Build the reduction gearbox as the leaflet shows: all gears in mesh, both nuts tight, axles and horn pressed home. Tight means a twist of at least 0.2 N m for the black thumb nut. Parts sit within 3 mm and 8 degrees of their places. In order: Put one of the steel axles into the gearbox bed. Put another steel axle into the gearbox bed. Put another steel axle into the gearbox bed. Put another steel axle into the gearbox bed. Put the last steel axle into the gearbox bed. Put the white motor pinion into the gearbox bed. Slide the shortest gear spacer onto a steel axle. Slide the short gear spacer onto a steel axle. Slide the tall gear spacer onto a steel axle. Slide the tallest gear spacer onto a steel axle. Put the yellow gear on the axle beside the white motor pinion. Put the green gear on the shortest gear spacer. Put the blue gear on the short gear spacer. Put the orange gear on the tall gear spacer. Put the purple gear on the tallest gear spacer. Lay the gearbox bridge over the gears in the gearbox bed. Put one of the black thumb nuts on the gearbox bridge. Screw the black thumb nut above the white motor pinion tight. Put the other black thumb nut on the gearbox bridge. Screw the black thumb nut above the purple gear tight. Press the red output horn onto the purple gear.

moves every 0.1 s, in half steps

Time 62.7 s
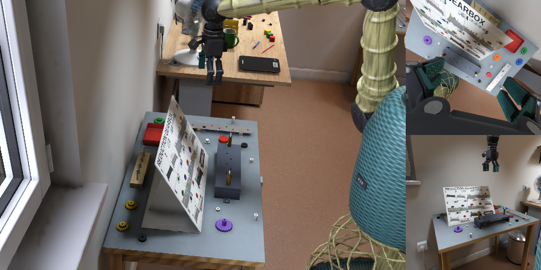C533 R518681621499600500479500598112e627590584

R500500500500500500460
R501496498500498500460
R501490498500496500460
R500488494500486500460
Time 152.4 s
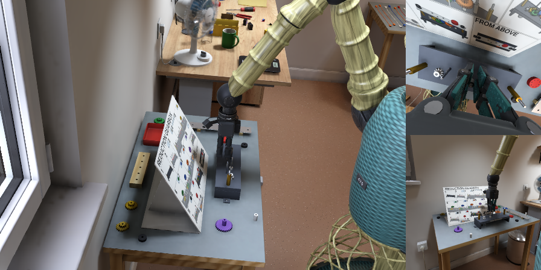C533 R535753612500600500506500600012e603595608

R500540500
R502534499
R502528499
R500516500
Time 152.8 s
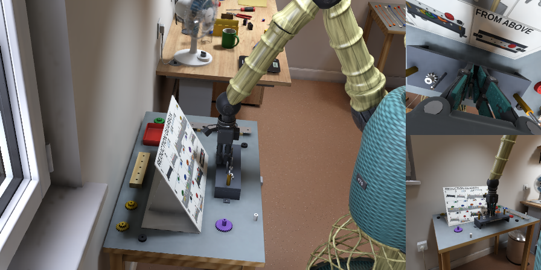C533 R535760612500600500506500600012e597599609

hold
hold
R502502499500500500507
hold
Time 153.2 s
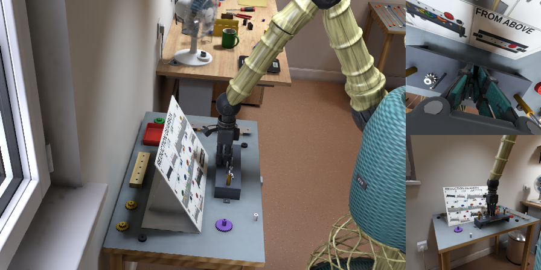C533 R535760612500600500506500600017e596599609

hold
hold
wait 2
R500486500
R499468498
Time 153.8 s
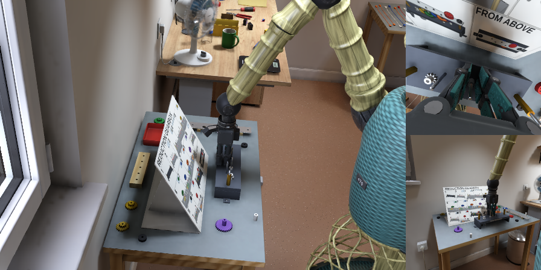C533 R535759612500600500506500600019e597599609

R499442498e545474491
R501424498
R506432484500498500500
R512450465500496500507
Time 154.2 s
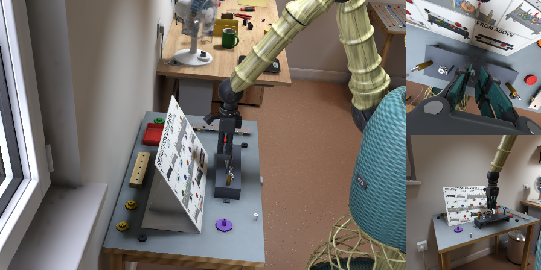C533 R536745610500600500505500600019e609592607

R523464437500496500500
R534470412500494500500
R540480402500494500500
R541490400499494498500
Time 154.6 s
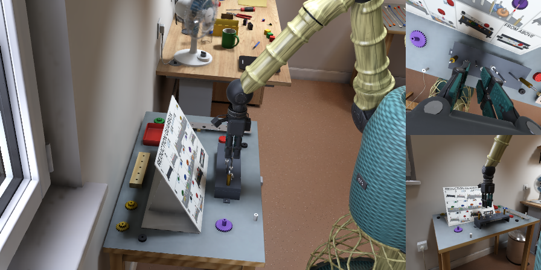C533 R542739593499600500502500600026e620589597

R541498400499492498500
R541506400499492498500
R540518402498494499500
R538532403498494501500e498510471
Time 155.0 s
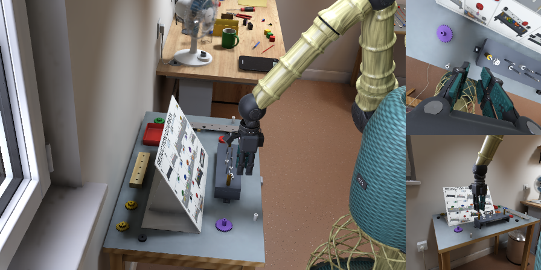C533 R550739574500600501497499600026e626590585

R534548412498494501500e471516486
R531562424498494499500e452522485
R523574443e444530473
R514578462e442536467
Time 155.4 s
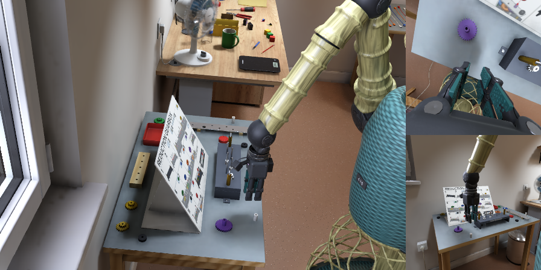C533 R557751555500600501493499600026e618595578

R507560481498498501500
R503538495
R502516499
hold
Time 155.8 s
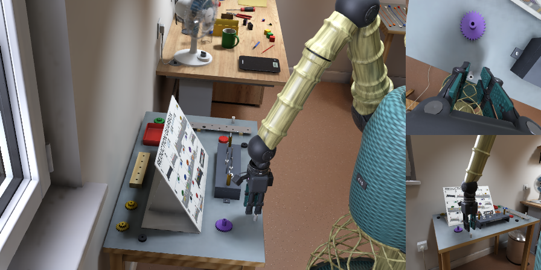C533 R558763552500600500492500600026e611600575

R500500500
hold
R500504500
R502518499
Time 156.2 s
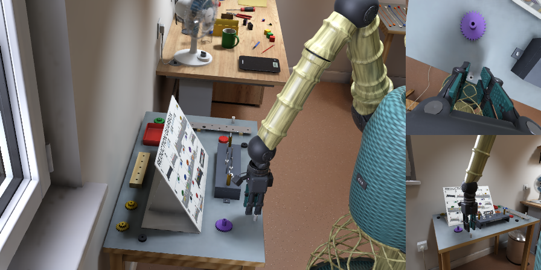C533 R558763552500600500492500600026e611600575

R502532499
R500534500
R500526500e473514502
R502518499e475510507
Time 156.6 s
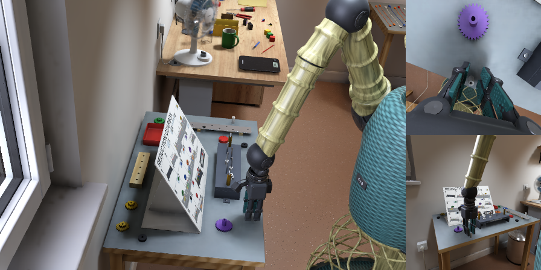C533 R558770552500600500492500600026e605603573

R502516499e481508506
Re490506503
R500502500
hold
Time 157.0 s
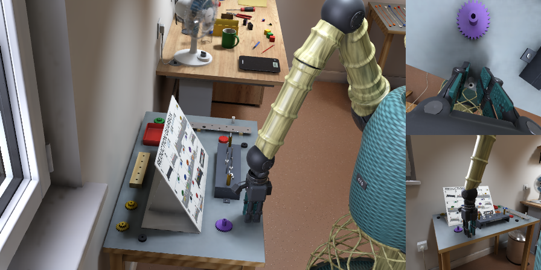C533 R558772552500600500492500600026e603605574

R500500500500500500483
hold
hold
hold
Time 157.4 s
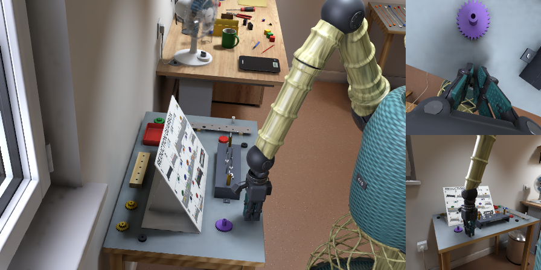C533 R558772552500600500492500600012e603605574

hold
hold
R500490500
R501480502
R503472510
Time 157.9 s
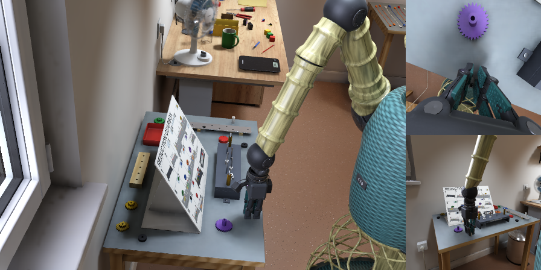C533 R558769552500600500492500600012e604603575

R503464522
R502452549
R504442574500498500500
R502442589
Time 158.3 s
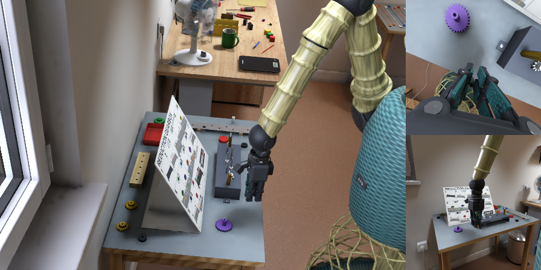C533 R559758565500600499491501600012e611596586

R495446593502496499500
R488452593
R483454595502498499500
R476456595502498499500
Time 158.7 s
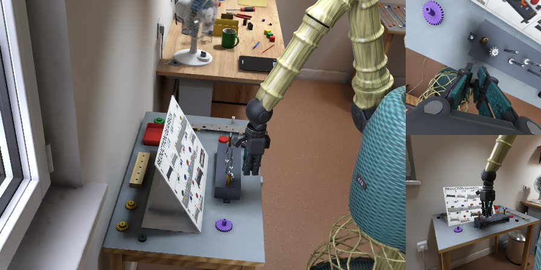C533 R556747586500600499489501599012e618589604

R468458595502496499500
R461462593
R454466591502498499500
R447470589
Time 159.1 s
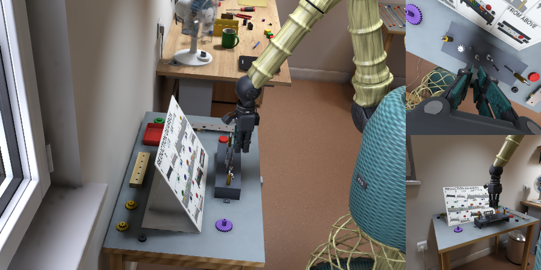C533 R548739606501600499487501599012e620587621

R446478583502496501500
R456490561
R470502538
R484506517
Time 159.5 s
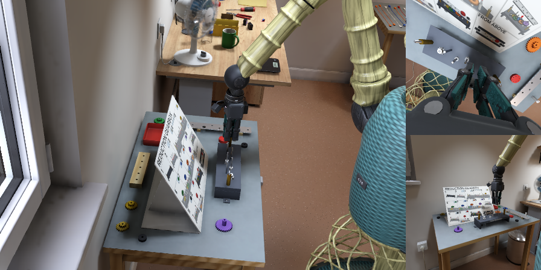C533 R540737618500600500485500599012e617588630

R493504504
hold
hold
R502510499
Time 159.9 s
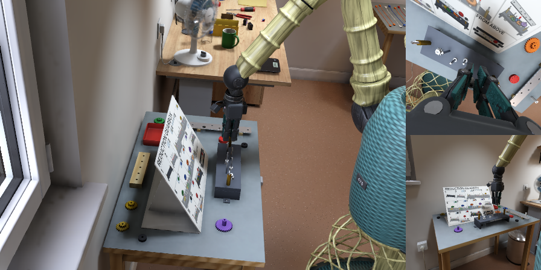C533 R540738619500600500485500599012e617589630

R502520499
R500524500
R500522500
R502518499
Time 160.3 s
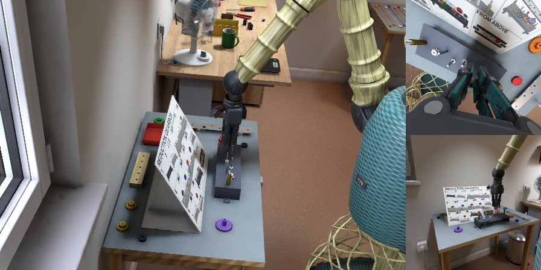C533 R540743619500600500485500599012e613590629

R502514499
R500510500500506500500
R501508502500514500500
R501506502500518500500
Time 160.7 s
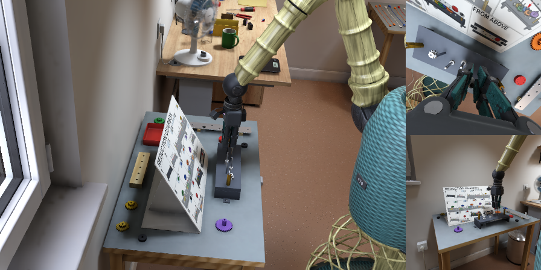C533 R540745619500600500492500600012e611591628

R501506502500518500500
R501506502500518500500
R501504502500518500500
R500502500500512500500
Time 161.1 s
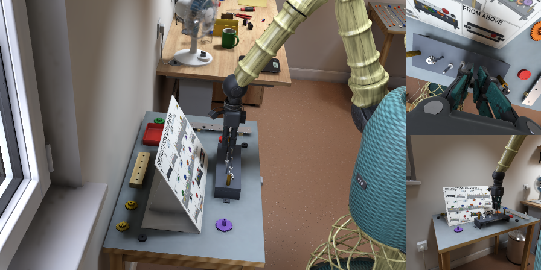C533 R540747619500600500505500600012e610591625

R500500500
hold
hold
R502516499
R502534499
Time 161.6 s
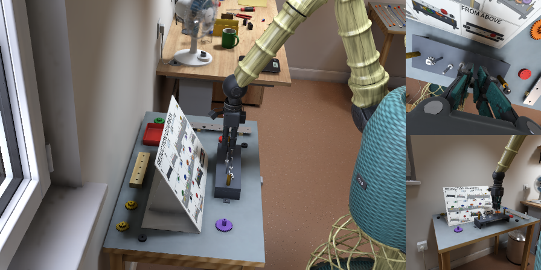C533 R540748619500600500506500600012e608592624

R500542500
R500540500
R502534499
R500528500
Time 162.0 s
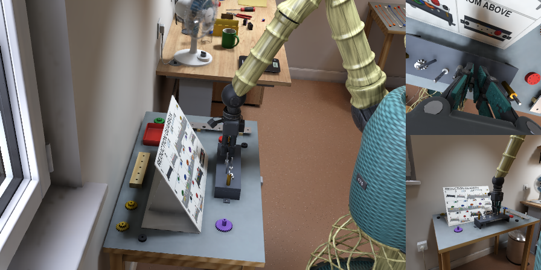C533 R540756620500600500506500600012e601596624

R500516500
hold
hold
R500500500500500500507
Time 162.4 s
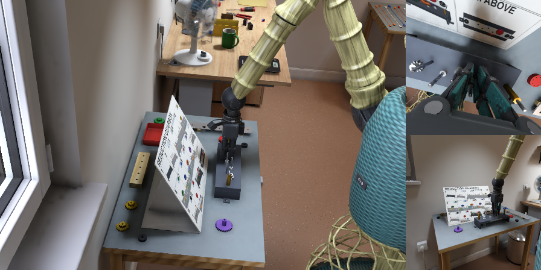C533 R540759620500600500506500600012e599597624

hold
hold
hold
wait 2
R499490498
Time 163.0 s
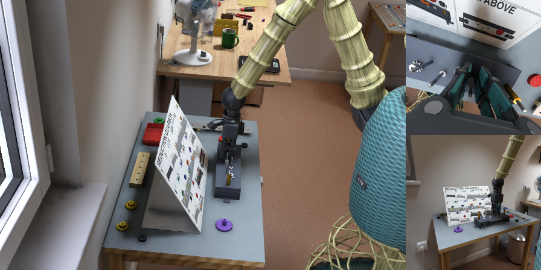C533 R540759620500600500506500600019e599597624

R501478498
R502456499
R501440502
R500432508
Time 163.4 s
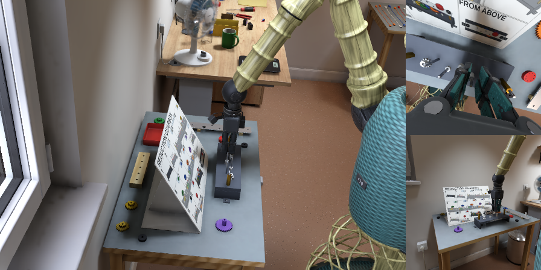C533 R540752620500600500506500600019e607593624

R501434518500500500507
R503448543500498500500
R504466570
R505486593
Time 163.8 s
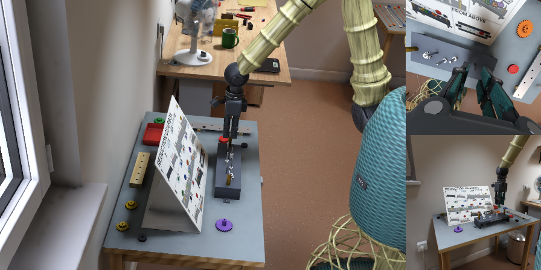C533 R541738629500600500505500600026e617588631

R506500603502498499500
R507510607502496499500
R507516607
R506522605502498499500
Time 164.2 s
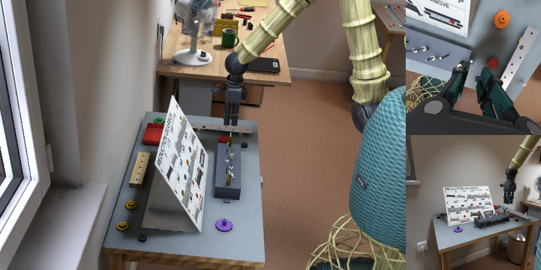C533 R542740652500600499503501600026e619590646

R506526605502498499500
R506530605502498499500
R506532603502498501500
R507536600502496501500
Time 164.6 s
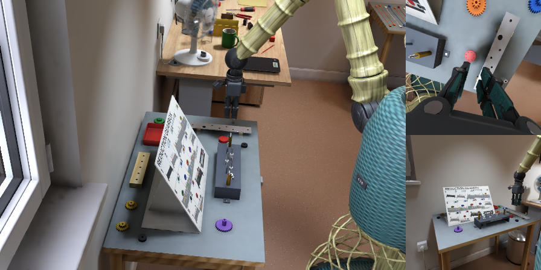C533 R544746675500600499502501600026e617595661

R507538600e492532571
R507540598502498499500e490534570
R505544593e487534560
R505540572502498499500e484532544
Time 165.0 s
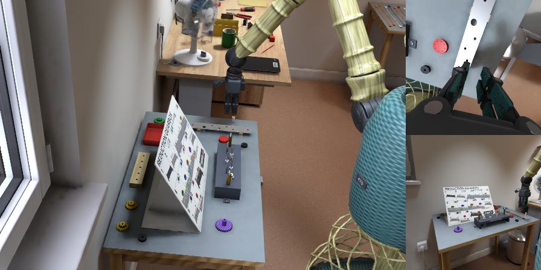C533 R546755697500600499500501600026e616602677

R504534549
R501520525
R500510508
hold
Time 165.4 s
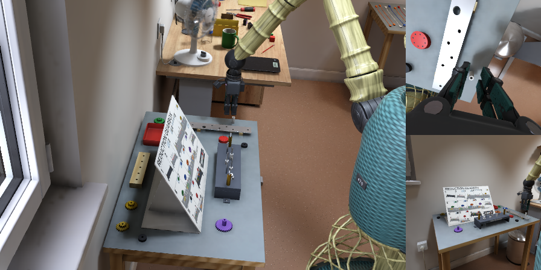C533 R546761704501600500499500600026e614606682

R499500498501500502500
hold
hold
hold
hold
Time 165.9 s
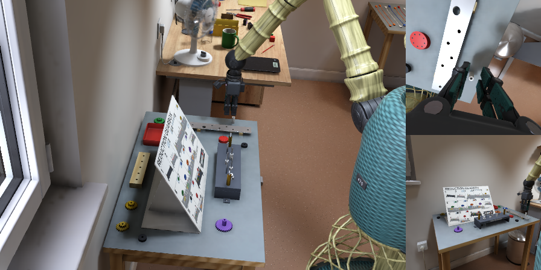C533 R546761704500600500499500600026e614606682

R501498498
hold
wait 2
R502516501
R504532501
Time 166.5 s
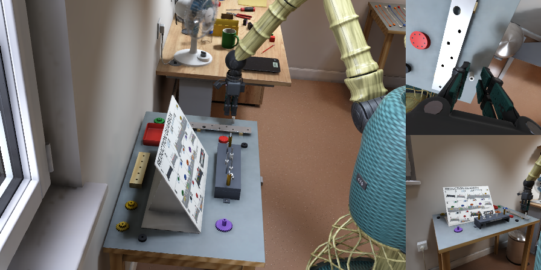C533 R547762704500600500499500600026e613607682

R502536501
R500530500
R502524499
R502518499
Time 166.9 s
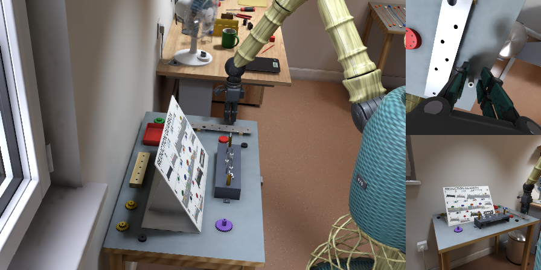C533 R547769704500600500499500600026e608610684

hold
hold
R499498498500500500483
hold
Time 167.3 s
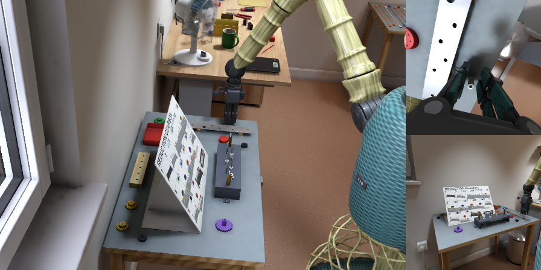C533 R547770704500600500499500600026e608611684

hold
hold
R502500499
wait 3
R499490498
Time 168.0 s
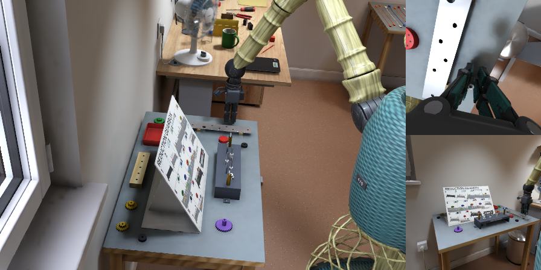C533 R547770704500600500499500600012e608611684

R500478494
R498462473500498500500
R493450450
R491442428502496499500
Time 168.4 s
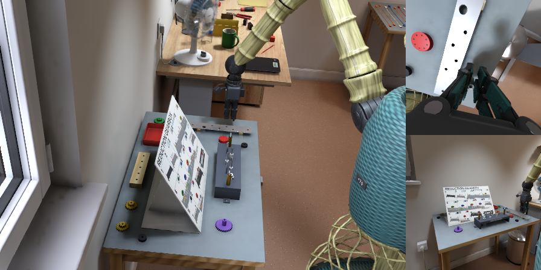C533 R546763698500600500498500600012e611606679

R489442414
R489444409500496500500
R489446407498494499500
R488448403498494499500
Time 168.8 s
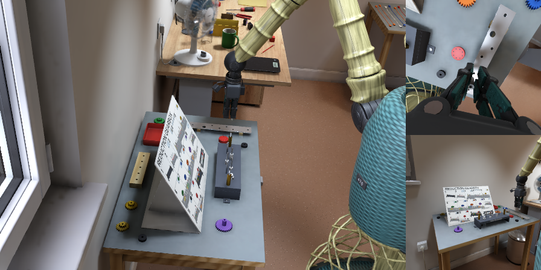C533 R543751679500600501494499600012e614597664

R487452402498494501500e521474452
R487454402498496501500e520476454
R487456402498496501500e517478453
R488458399498494499500
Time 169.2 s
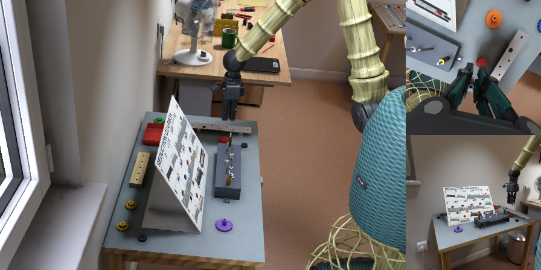C533 R541742660500600501491499600012e618591651

R488462397498494499500
R486468398498494501500
R487478400498494501500
R490496417
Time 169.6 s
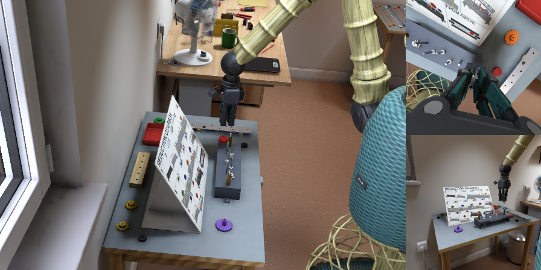C533 R537734635500600501486499599012e619588639

R492510444498498501500
R495516470
R498514488
R499508498
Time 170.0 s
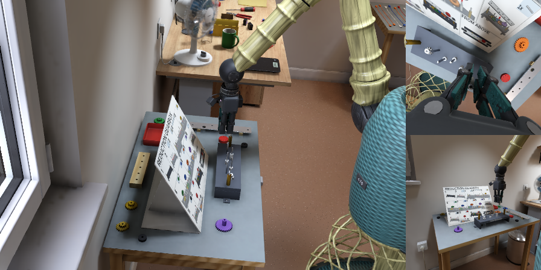C533 R536736627500600500485500599012e616589635

hold
hold
hold
R500508500
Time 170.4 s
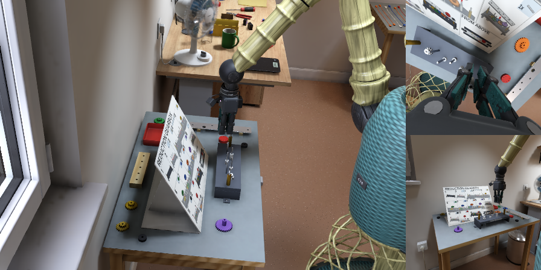C533 R536737627500600500485500599012e616589635

R500518500
R500524500
R500524500
R502518499
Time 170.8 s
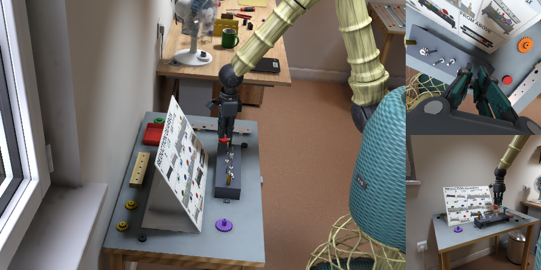C533 R536741627500600500485500599012e612591635

R500514500
R501510502500506500500
R501508502500514500500
R501506502500516500500
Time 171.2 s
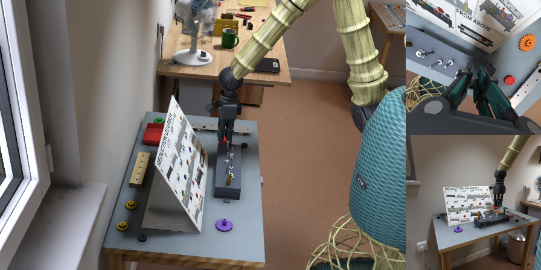C533 R536744628500600500490500600012e610592633

R501504502502518499500
R501504502502520499500
R500504500500518500500
R500502500500510500500
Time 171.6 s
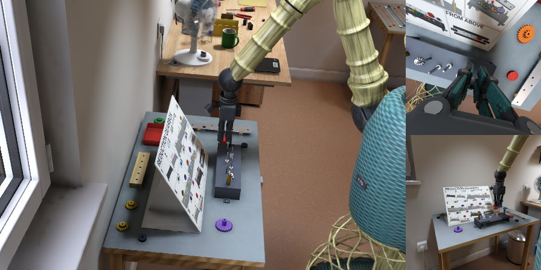C533 R536745628500600501503499600012e609592629

hold
R500500500
hold
hold
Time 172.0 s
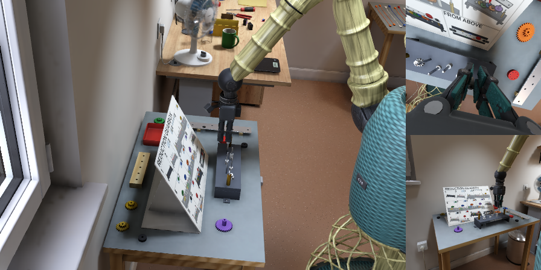C533 R536745628500600500505500600012e609592629

hold
R502516499
R502534499
R500542500
